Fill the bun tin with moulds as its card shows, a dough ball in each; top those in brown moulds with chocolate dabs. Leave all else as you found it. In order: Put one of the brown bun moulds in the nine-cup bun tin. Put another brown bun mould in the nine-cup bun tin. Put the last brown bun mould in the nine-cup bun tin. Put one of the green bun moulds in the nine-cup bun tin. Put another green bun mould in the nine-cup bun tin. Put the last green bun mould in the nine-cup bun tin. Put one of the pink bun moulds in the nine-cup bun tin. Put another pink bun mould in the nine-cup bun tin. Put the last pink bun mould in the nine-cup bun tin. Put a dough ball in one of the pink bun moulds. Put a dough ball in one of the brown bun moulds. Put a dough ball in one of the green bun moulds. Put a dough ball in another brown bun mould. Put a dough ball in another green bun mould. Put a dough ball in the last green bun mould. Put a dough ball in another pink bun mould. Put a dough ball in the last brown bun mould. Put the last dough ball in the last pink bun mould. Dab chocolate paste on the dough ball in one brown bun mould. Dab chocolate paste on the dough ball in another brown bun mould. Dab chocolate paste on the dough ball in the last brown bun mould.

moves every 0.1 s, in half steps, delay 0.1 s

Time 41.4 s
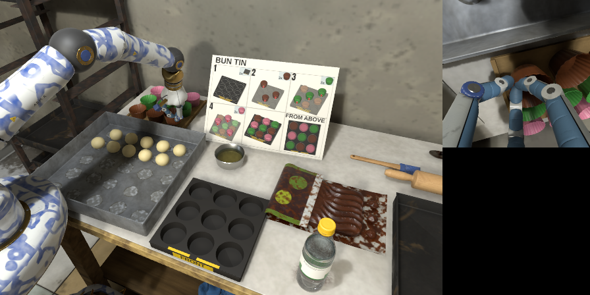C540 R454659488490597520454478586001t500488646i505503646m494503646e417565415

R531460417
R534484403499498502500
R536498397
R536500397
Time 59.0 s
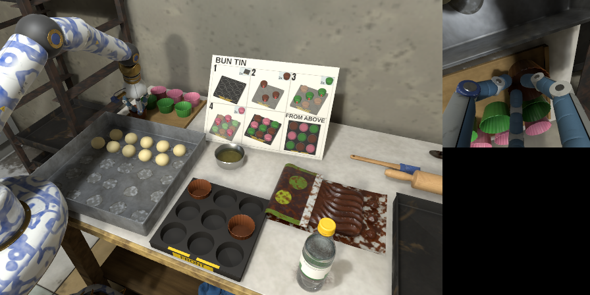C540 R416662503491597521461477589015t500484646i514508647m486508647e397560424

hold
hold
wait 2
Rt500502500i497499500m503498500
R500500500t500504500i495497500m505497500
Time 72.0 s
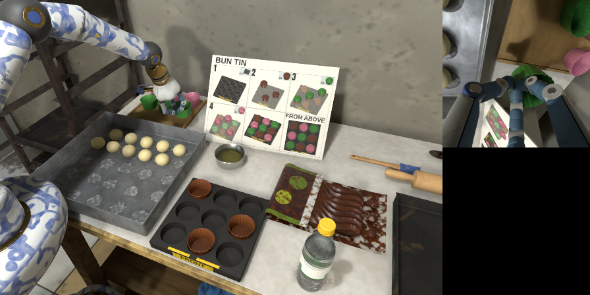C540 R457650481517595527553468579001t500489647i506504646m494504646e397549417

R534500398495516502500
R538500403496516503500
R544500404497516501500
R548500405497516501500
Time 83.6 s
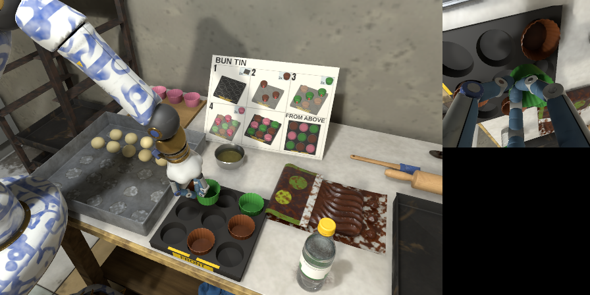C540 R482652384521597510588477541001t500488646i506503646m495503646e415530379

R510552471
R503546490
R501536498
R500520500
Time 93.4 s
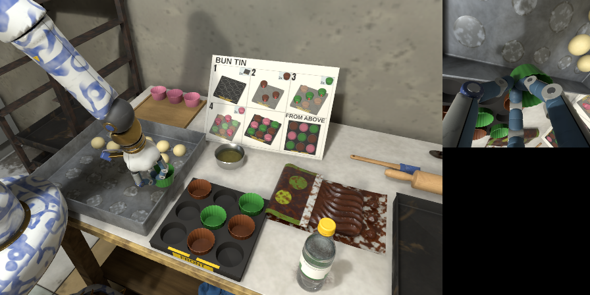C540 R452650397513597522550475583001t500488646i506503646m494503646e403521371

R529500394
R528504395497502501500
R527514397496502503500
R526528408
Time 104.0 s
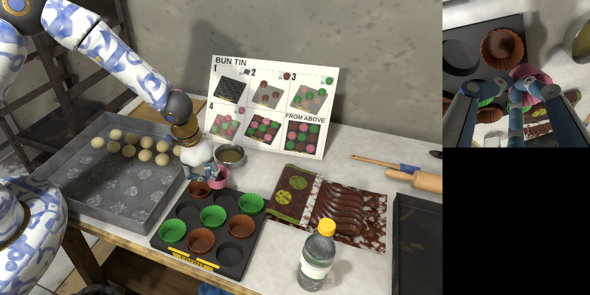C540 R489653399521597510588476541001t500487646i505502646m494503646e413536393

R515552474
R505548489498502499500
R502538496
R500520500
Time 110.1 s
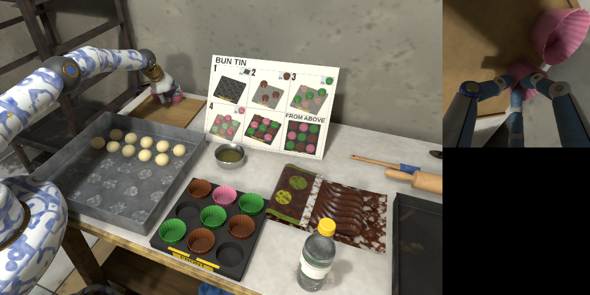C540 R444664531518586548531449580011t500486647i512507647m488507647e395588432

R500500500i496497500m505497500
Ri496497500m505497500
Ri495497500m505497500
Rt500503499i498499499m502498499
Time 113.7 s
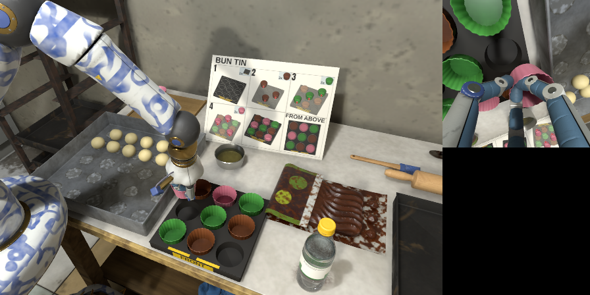C540 R474652387491597523465475590001t500487647i506503646m495503647e423532370

R506556465496494498500
R502552487
R501538498
R500520500
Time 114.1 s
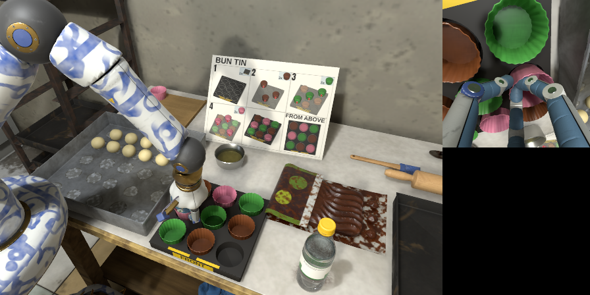C540 R475663380491597521461477589001t500487647i506503646m495503647e430538367

hold
hold
hold
R500500500m508495495
Rt500504497i496498497m504497496
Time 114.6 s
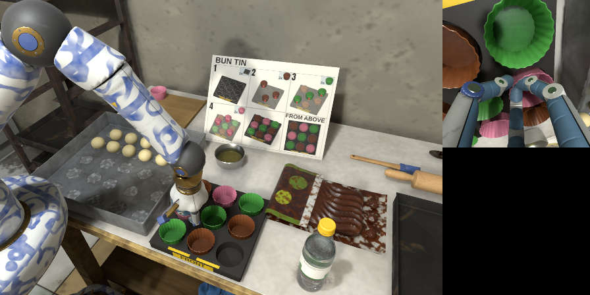C540 R475665380491597521461477589001t500487647i506503646m495503647e431539367

Rt500500499i502502499m497502499
Rt500497500i507504501m492504500
Rt500497500i507504501m492504501
Rt500497500i506503501m493503501
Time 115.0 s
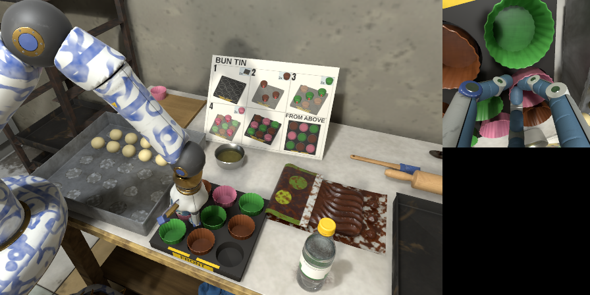C540 R475665380491597521461477589009t500485647i510506646m490506646e431539367

Rt500499500m497502500
hold
hold
R500496500
R501490498
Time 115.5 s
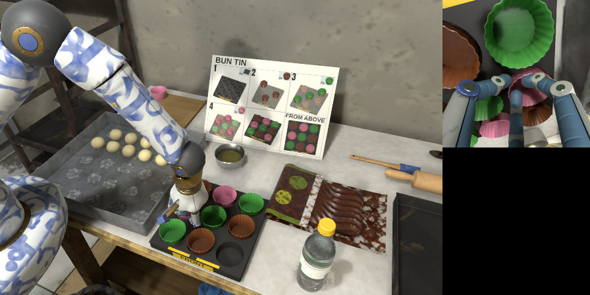C540 R475665380491597521461477589017t500484647i514508647m486508646e431539367

R502472496
R500454500
R491452527502506501500
R480458562505510503500
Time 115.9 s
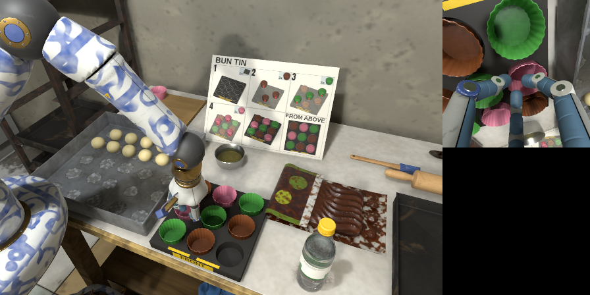C540 R475658380491597521462477589017t500484647i514508647m486508646e428536367

R474476588507512504500
R469492596507512504500
R467500600507512504500
R466500602507512504500
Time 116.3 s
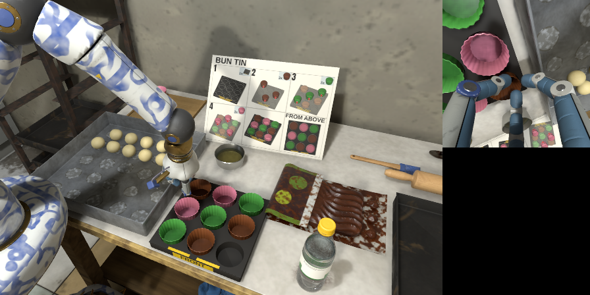C540 R469654399491596527470472591017t500484647i514508647m486508646e422532372

R468500603506514501500e481500542
R466500602506514501500e479502541
R467500600508512502500e482504536
R467500600508512502500
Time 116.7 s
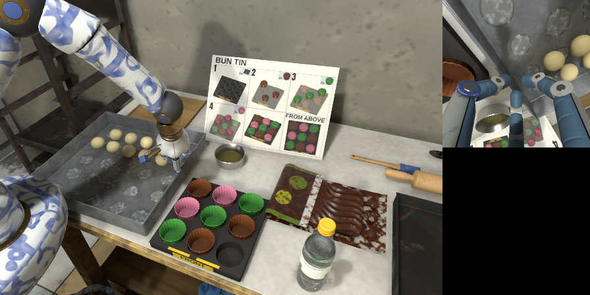C540 R462654422493595531480468593017t500484647i514508647m486508646e418532381

R467500600508512502500
R466500602509512500500
R466498602509514500500
R466498602507514499500
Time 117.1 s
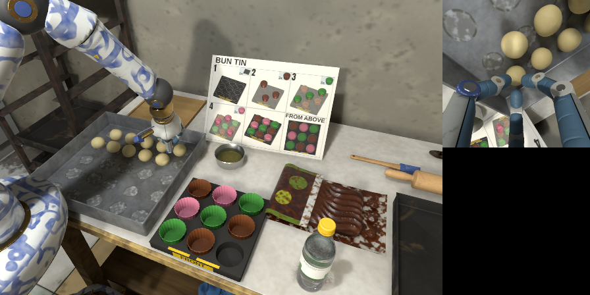C540 R455654444495593537489463592017t500484647i514508647m486508646e414534389

R466500602507512499500
R466500602509512500500
R467500600509512500500
R467498600507514499500
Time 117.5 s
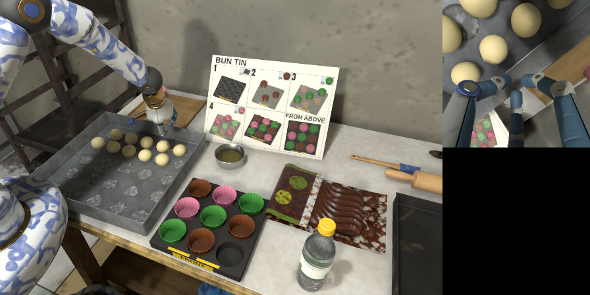C540 R448654466499591542498458591017t500484647i514508647m486508646e409538399

R466500602507514499500
R466500602509512500500
R467500600510512498500
R467500600508512497500
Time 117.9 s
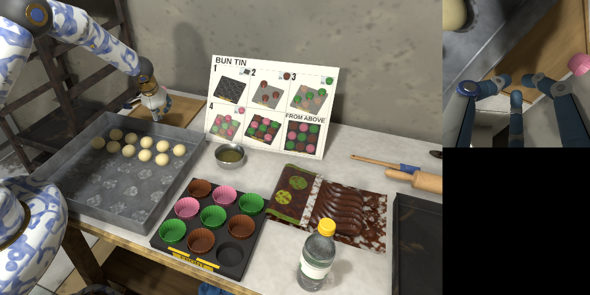C540 R440654489503589546507454588017t500484647i514508647m486508646e403544410

R468500603508514497500
R468500603508514497500e448550554
R469498601508512497500e446558553
R469498601508512497500
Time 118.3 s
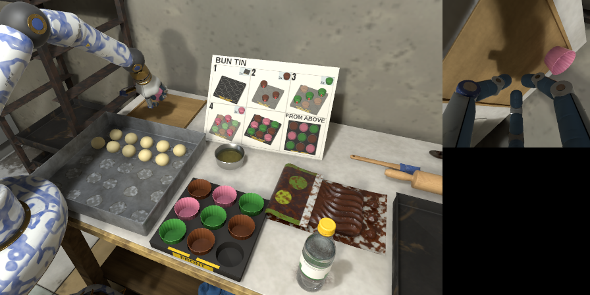C540 R433654511508586550515450585017t500484647i514508647m486508646e392554421

R470500599508512497500
R472500591508512497500
R476500573508510497500
R484500550506506496500
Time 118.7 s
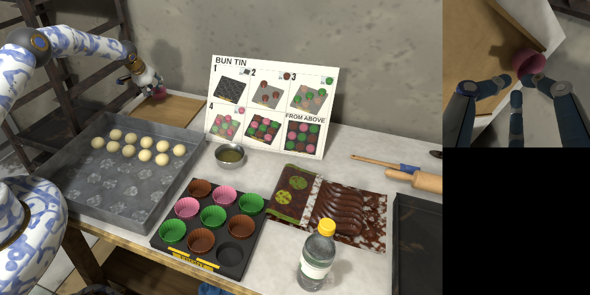C540 R426654532514584552522446581017t500484647i514508647m486508646e383570431

R493500528
R500500509503502499500
hold
hold
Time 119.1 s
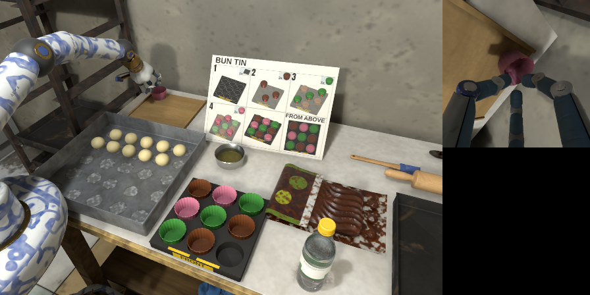C540 R425654537516583554524444579017t500484647i514508647m486508646e381577433

R503524504
R507548508
R506548510
R504534506
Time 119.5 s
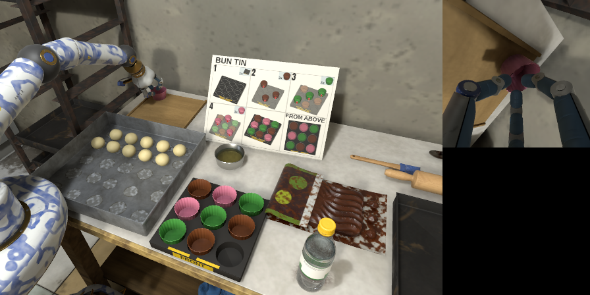C540 R426661538516583554524444579017t500484647i514508647m486508646e383581434

R501516503
hold
hold
hold
hold
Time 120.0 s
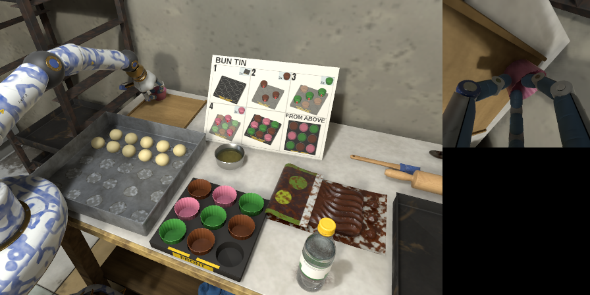C540 R426664539516583554524444579017t500484647i514508647m486508646e384586435

R500500500t500503500i498498500m501499500
Rt500505500i496497500m503498500
Rt500503500i496497500
R500500500t500499500i495497500m504497501
Ri495497499m504497500
Ri495496499m504497500
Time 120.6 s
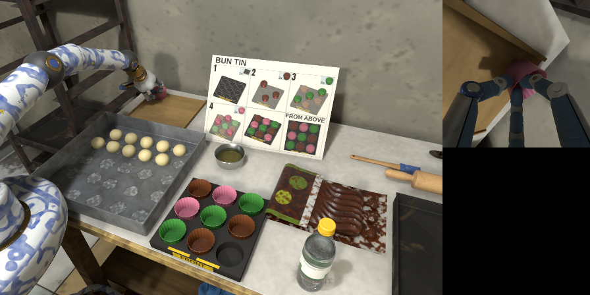C540 R426664539516583554524444579011t500486647i511507647m489507647e384586435

Ri495497499m505496499
Ri496497500m505497500
Rt500503499i499499499m502499499
R501496498t500506497i495497496m505497496
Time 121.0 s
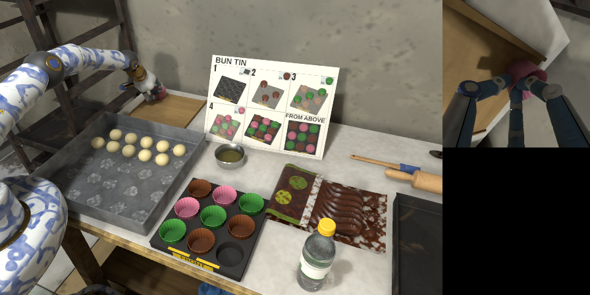C540 R426664539516583554524444579005t500484647i506504647m493504647e384586435

R502474496t500508496i492495494m508495494
R505448491
R514436462497500501500
R528440431495500502500
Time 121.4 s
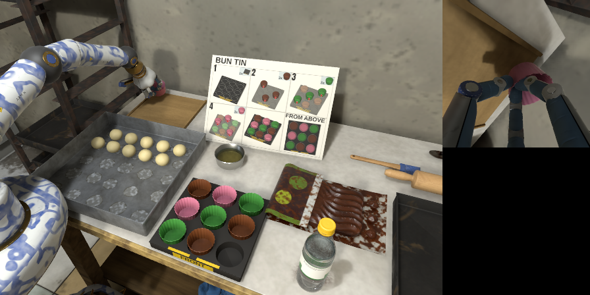C540 R427659538516582554524443579002t500487646i506502646m494503646e383581434

R536464406495500502500
R541488393493502501500e514412460
R543498389492502503500e521426459
R543500389492502503500
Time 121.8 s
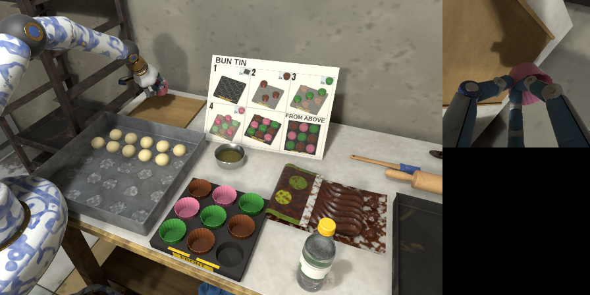C540 R434650519516584552524446581002t500487646i505502646m494503646e385559426

R543500387492502503500
R543500389492502503500
R544500390492502503500
R545502388492502503500
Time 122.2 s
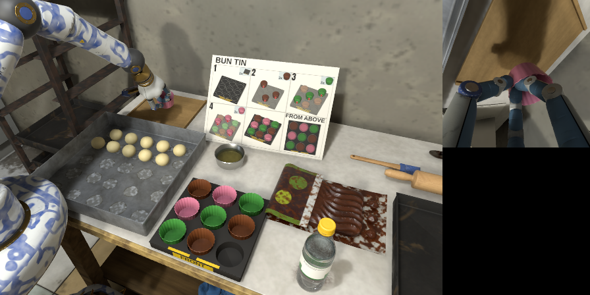C540 R442650495515587548526450583002t500487646i505502646m494503646e393545415

R543502387492502503500
R543500387492502503500
R543500387492502503500
R545502388492502503500
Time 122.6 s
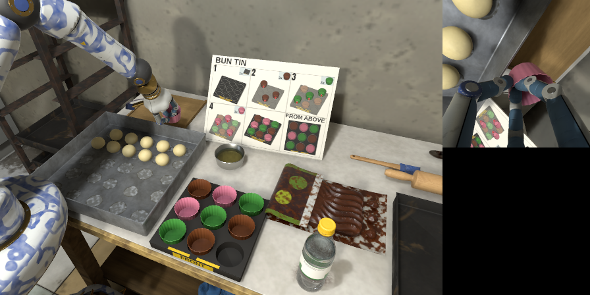C540 R451650471514589544527454584002t500487646i505502646m494503646e402537403

R545502388492502503500e525482454
R543502387494502504500e523484455
R543500389494502504500
R543500389492502503500
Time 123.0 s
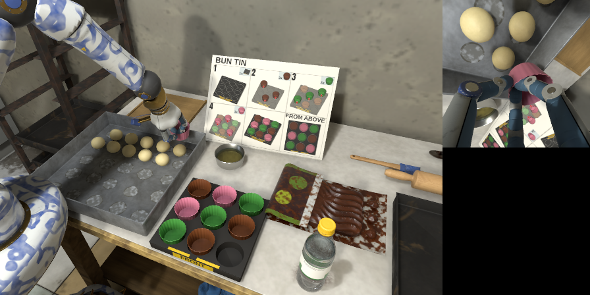C540 R461650447513591539529458586002t500487646i505502646m494503646e408532392

R542500391492500503500
R542500391494500504500
R542500391495502502500
R542500391493502501500
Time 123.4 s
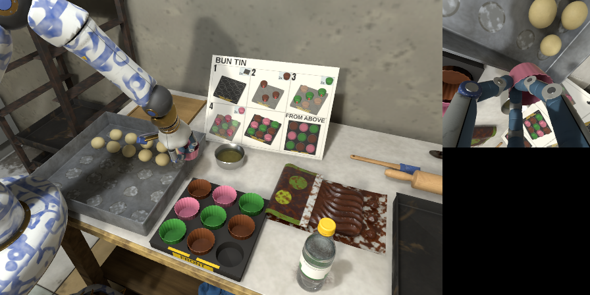C540 R470650423512593535530463588002t500487646i505502646m494503646e413530382

R542500391492502503500
R542500391494502504500
R542500391495502502500
R542500391493502501500
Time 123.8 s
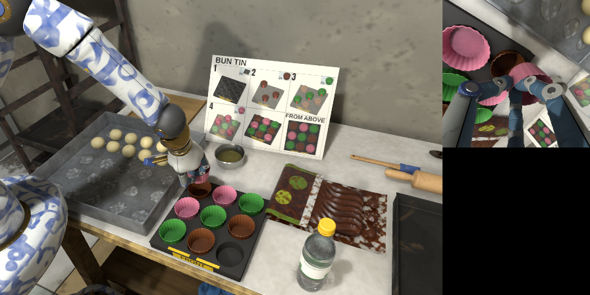C540 R479650399511594531532467589002t500487646i505502646m494503646e419530374

R542500391492502503500
R541500393492502503500e530518477
R542500391493502501500e531522473
R542502391495500502500e534524468
